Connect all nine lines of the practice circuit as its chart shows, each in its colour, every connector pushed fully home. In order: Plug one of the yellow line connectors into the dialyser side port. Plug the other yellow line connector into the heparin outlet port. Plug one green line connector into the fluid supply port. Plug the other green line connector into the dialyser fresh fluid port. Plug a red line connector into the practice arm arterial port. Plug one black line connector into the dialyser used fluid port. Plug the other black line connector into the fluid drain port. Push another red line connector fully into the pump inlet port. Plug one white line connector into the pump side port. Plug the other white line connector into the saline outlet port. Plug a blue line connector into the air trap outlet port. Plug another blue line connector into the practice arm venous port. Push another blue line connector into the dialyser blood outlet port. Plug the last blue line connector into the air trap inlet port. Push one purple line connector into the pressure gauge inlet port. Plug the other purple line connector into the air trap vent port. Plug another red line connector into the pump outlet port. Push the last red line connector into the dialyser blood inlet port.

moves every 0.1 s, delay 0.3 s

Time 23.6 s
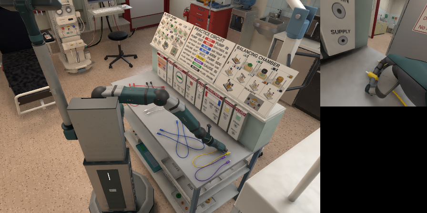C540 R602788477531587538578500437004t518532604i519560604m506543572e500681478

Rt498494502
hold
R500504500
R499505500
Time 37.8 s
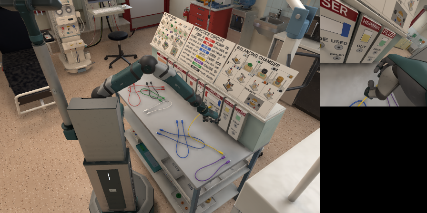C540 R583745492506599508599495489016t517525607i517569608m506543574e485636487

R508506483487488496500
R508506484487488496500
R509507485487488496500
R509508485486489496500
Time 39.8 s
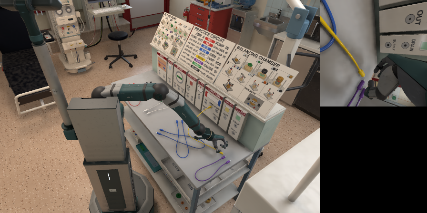C540 R602779463542572445580500560016t517525607i517569608m506543574e499674479

hold
R499506500
R499512500
R499513500
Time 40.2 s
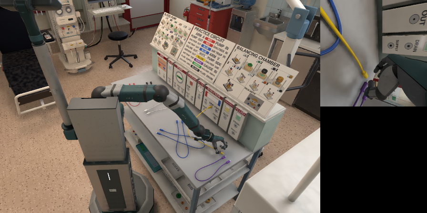C540 R602780463542572445580500560016t517525607i517569608m506543574e500674479

R499510500
R499508500
R499507500
hold
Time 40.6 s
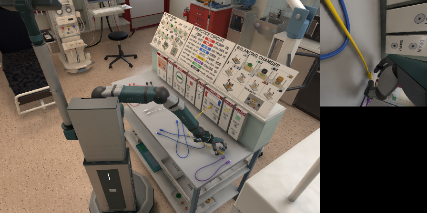C540 R601785463542572445580500560016t517525607i517569608m506543574e500678479

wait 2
Rt500505500i500495500
hold
Ri501495500
Ri501495500
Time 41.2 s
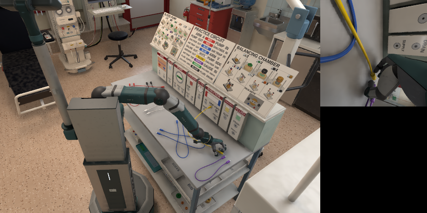C540 R601786463542572445580500560015t517526606i517568608m506543574e500680479

Ri501495500
Rt500497500i500495500
Rt500496500i500495500
Ri500495500
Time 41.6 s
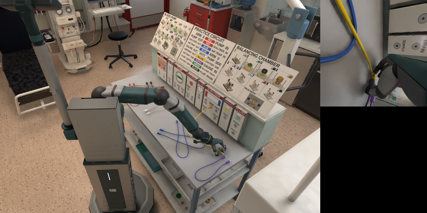C540 R601786463542572445580500560007t517530607i518562608m506543574e500680479

Ri500495500
Ri500495500
Ri501495500
R500501500t501504499i501497498
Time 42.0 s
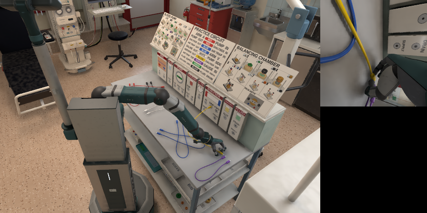C540 R601786463542572445580500560008t517527606i518557608m506543574e500680479

Rt501512496i502491494m500500497
Rt502519492i503486489
Rt501518491i503483488m500500497
Rt502519490i504480486m500500497
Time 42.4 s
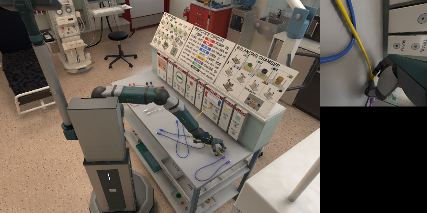C540 R601786463542572445580500560004t518529606i519554608m506543574e500680479

Ri504479485m500500497
Ri504480485m500500497
Rt501518489m500500497
R501498500
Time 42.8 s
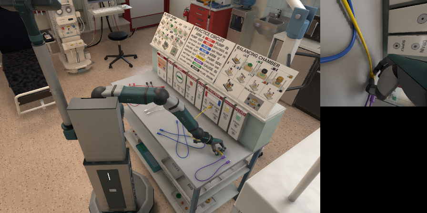C540 R601786464542572445580499560002t518532607i519555609m506543569e500679479

R501492500m500500497
R501482500t501516490m500500497
R500471499t501512492i504483488m500500497
R499464501498498501500t500507495i503487492m500501497
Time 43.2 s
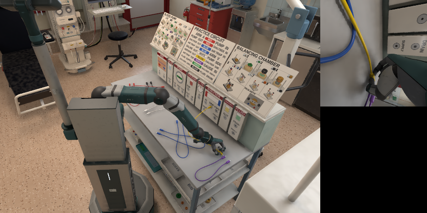C540 R601784464542572445580500560002t518532608i519555609m506543566e500678479

R498461506495495502500
R496464511492492504500t499508494i503487491m500502499
R495472513489489505500m500501500
R495481514488488505500t499510493i503485490
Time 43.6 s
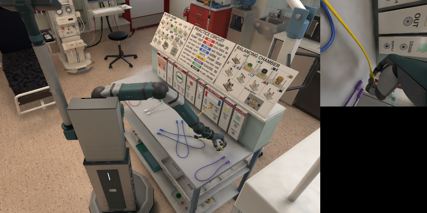C540 R601771465543570444578503563003t519532608i518555609m506544562e498666480

R496488515488487505500t499509493
R496490515488487505500t499507495i503487492
R496491515488487505500
R496491514488487505500
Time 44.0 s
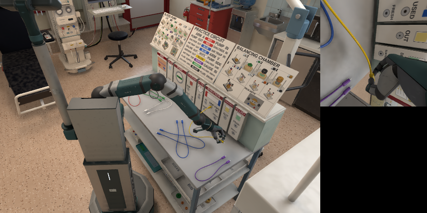C540 R599761471550563440563522574003t519532608i519555609m506545562e495657483

R495493513488487505500
R495493514488487505500
R495492515489486504500
R495493515489486504500
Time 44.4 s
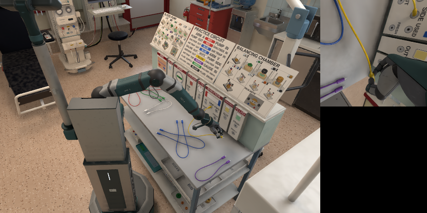C540 R597757477558555440546539580003t519532608i518555609m506545562e494652486

R496493514489486504500
R496494514489486504500
R495494514489486504500
R495494515489486504500
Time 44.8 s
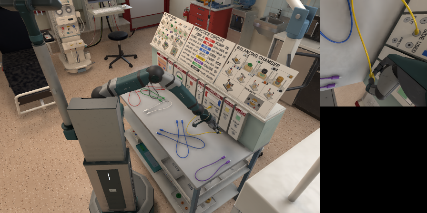C540 R596754484567549444526555579003t519532608i518555609m506545562e492649489

R496494515489486504500
R497494515489485504500
R497494516490485503500
R498494517490485503500t498507495
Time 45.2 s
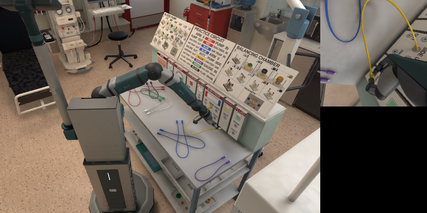C540 R594751489575544450509567574003t519532608i518555609m506545562e491646492

R499496517490485503500
R502498519491485503500
R506500521491485503500
R513503523492486503500
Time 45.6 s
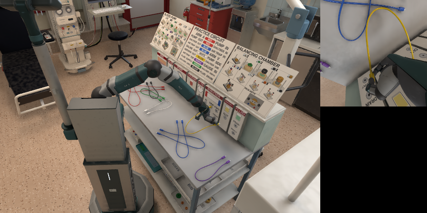C540 R594749497583541462490578562003t518532608i518555610m506545562e490645495

R519507524494488502500t498507494i503486490
R521510521496492501500
R520511515498496500500t498509493i503484489
R514509509t499511492i504483487
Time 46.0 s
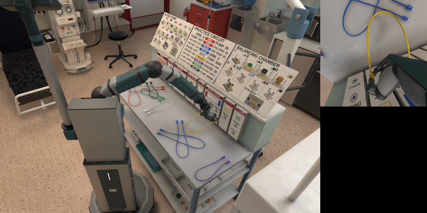C540 R599750507588541474476584549003t518532608i518555610m506545562e492650499

Rt499509494i503484489
Rt499508494i502485489
Rt499506496i503486491
R500500501500500500500
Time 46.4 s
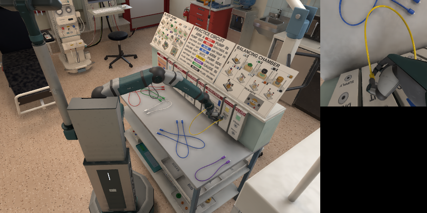C540 R605754511588541477474584547003t517532607i518556610m506545562e495658501

Ri502487491
hold
hold
hold
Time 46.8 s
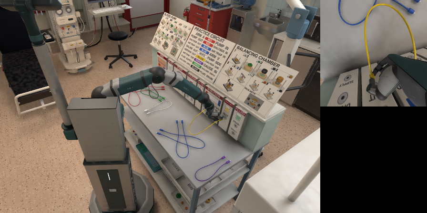C540 R605754511588540477474584547003t517532607i519556610m506545562e495658501

hold
hold
hold
hold
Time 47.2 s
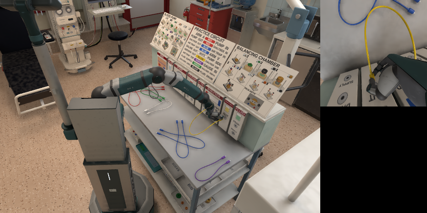C540 R605754511589540477474584547003t517532608i518556610m506545562e495658501

R502499500
R504498501
R504498502
R504499502
R504499502
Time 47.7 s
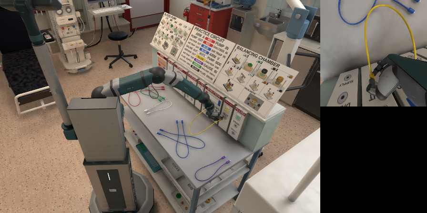C540 R606753511589540477474584547003t517532608i518556610m506545562e495659501

R504499502
R504499502
R504499502500500500500
hold
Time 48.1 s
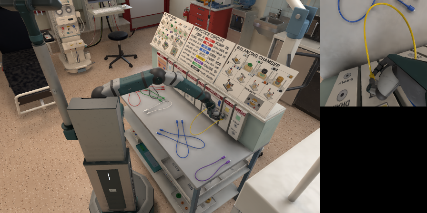C540 R608753512588541477474584547003t517532608i518556610m506545562e496661501

R502500501t500508495i504485489
Rt500510493i504483487
Rt500512492i504481486
Rt500515490i505479483
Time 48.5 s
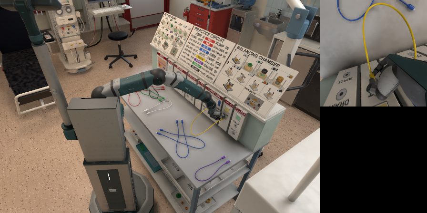C540 R608753513588541477473584547003t517532608i518555610m506545562e496662501

R503500501t500517489i505478482
R504499501
R505498501i505479483
R506497502t501517489
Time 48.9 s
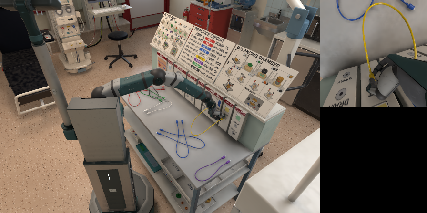C540 R609753513588541477473584547003t517532607i519555610m506545562e496662502

R508496502
R509496503
R509496504
R508496503
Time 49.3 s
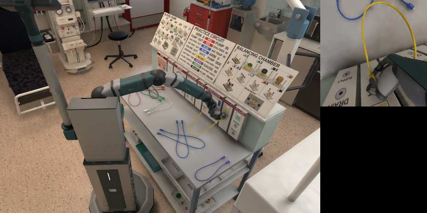C540 R610753513588541477473584547003t517533607i519556609m506545562e496663502

R508496503t503518488i505479485
R508496503
hold
hold
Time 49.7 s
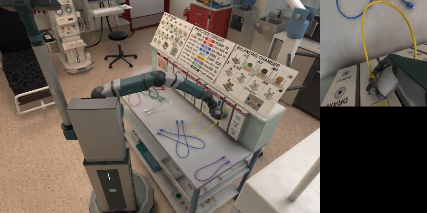C540 R610753514588541477473584547003t518533607i519556609m506545562e497665502

Rt501514492i504483489
R506497502500500500500t500505498i501494497
Rt500499500i500501500
R505497501t499496502i500503500
Rt499493502i499505500
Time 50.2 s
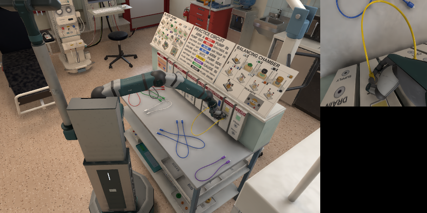C540 R611752514588542477472584547003t519533607i518556610m506545562e497665502

Rt498489501i498514499m500499505
Rt499495499i499513497
Rt499500498i499512498m500499511
hold
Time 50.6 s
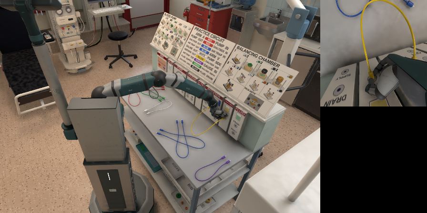C540 R611752515588541478472584547010t519528608i518560609m506545563e497665502

Ri500498500m500500508
R501500500t499494500i499504501m500501508
R494498499t497486508i499509508m500502507
R484495497t497485508
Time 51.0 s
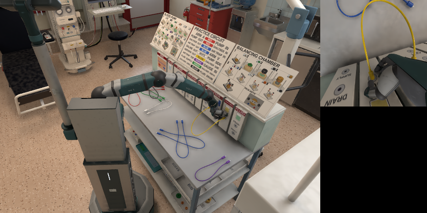C540 R611751514588542478472584547018t517526607i517573607m506543572e497665502

R473490489500501500500t498490506i499508507m500501499
R465485482500502500500t500495503m500499495
R461484477502505500500
R460485474504509499500t500499501
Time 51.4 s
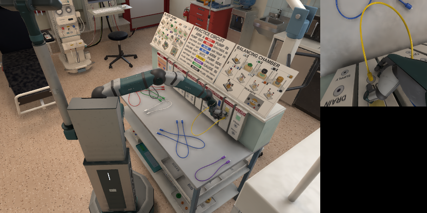C540 R607750514588541478473584547036t515513614i516581614m506545580e494656502

R463488474507513498500
R468491476509515497500
R472494480510515497500
R475496484510515497500
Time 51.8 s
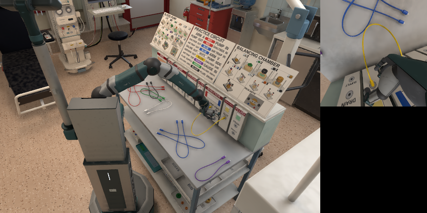C540 R590744504587541471479582553039t515510616i515584617m506543575e486638497

R476498485511515496500
R477498485511516496500
R477498486512515496500
R478498487512515496500
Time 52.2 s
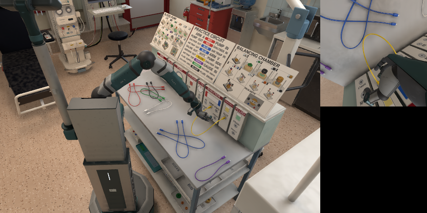C540 R578741496581542458496574567040t515509616i515584617m506543575e480630494

R479498487511514496500
R480498487511514496500
R480498488512514496500
R479498488512514496500
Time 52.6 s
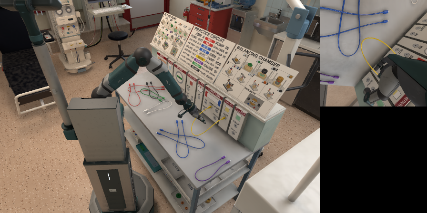C540 R567741489572546448519559578040t515509616i515584617m506543575e476625492

R480498488512513496500
R483497490510512496500
R490498493506507497500
hold
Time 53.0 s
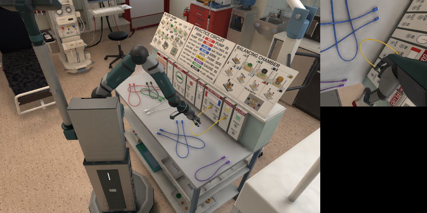C540 R558740484564552443539543582040t515509616i515584617m506543575e472622489

R500500499
hold
B500500501
B500500508
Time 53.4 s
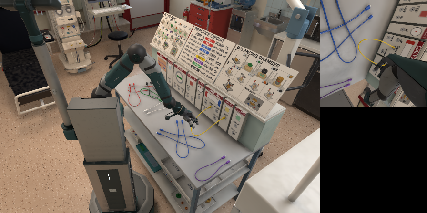C540 R555740482561553442545537581040t515509616i515584617m506543575e471621489

B500500521
R500500501 B500500536
B500500549
B500500560
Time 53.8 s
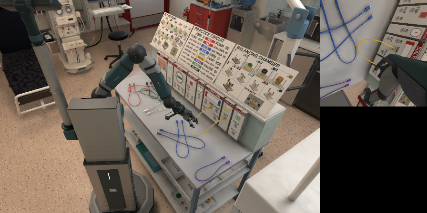C540 R555740486563553443543537582040t515509616i515584617m506543575e470621490

R500500501 B500500568
R500500501500500500500 B500500573
B500500574
B500500572
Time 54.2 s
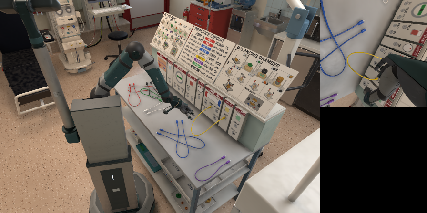C540 R550740513573553457526537589040t515509616i515584617m506543575e466621499

B500500567
B500500559
B500500547
B500500534
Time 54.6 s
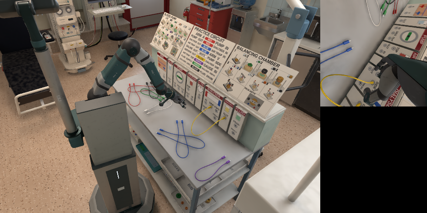C540 R540740537580553471509537592040t515509616i515584617m506543575e460621509

R500500499 B500500519
B502500507
B507500500
R500500500 B516500499
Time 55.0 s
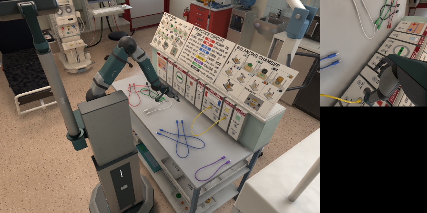C540 R532740550582553480499537593040t515509616i515584617m506543575e455621513

B525500499
B534500499
B542500499
B549500500
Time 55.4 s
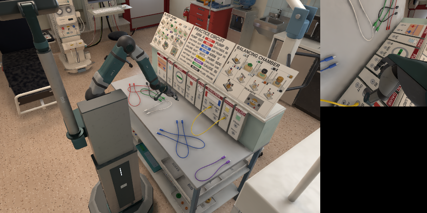C540 R528740557582553480499537593040t515509616i515584617m506543575e452621519

B555500500
B561500500
B565500500
B568500500
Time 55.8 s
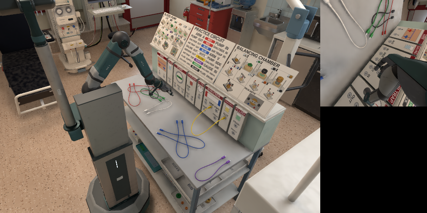C540 R516740575582553480499537593040t515509616i515584617m506543575e441621536

B570500500
B571500500
B571500500
B570500500
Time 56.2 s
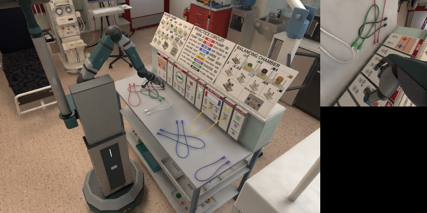C540 R501740600582553480499537593040t515509616i515584617m506543575e426621560

B567500500
B563500500
B558500500
B552500500
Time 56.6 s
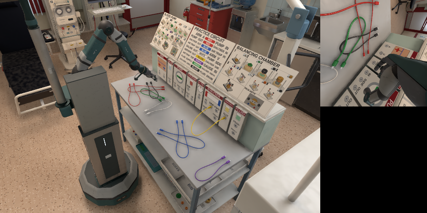C540 R487740622582553480499537593040t515509616i515584617m506543575e410621585

B545500500
B537500500
B529500500
B520500500
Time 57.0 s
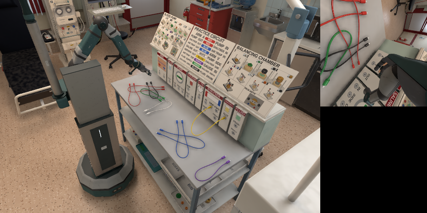C540 R474740641582553480499537593040t515509616i515584617m506543575e398621604

B511500500
B504500496
B500500484
B499500465
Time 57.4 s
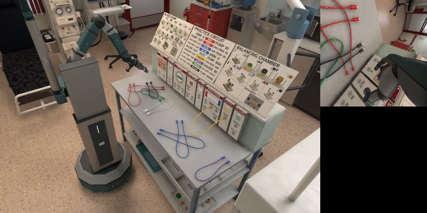C540 R469740649582553480499537593040t515509616i515584617m506543575e393621612

R500500500 B500500449
B500500440
R500500500 B500500438
B500500444
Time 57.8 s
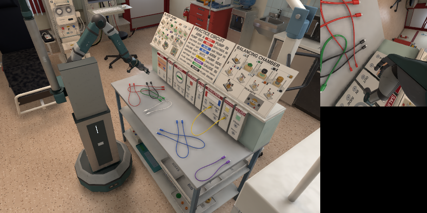C540 R476740638580553472507537593040t515509616i515584617m506543575e396621609

B500500458
B500500476
hold
R500500501
